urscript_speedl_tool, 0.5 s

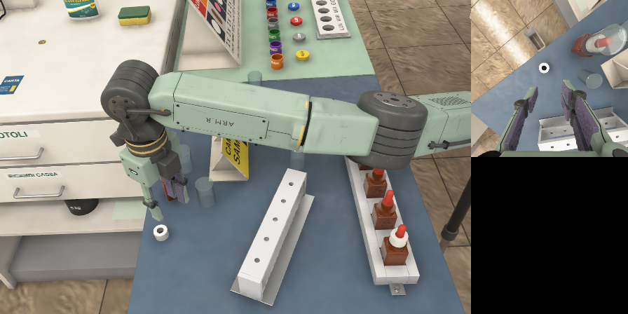R -171 602 489, 1 100 0, 58 -1 81, 42. Base. Camera 715, -6 71 70, 100 8 0

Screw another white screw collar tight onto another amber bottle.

speedl(in_tool([0.054, -0.024, 0.085, 0.01, 0.00, -0.49]), a=5)
rq_move(166)
set_base([0.000, 0.000, 0.000])
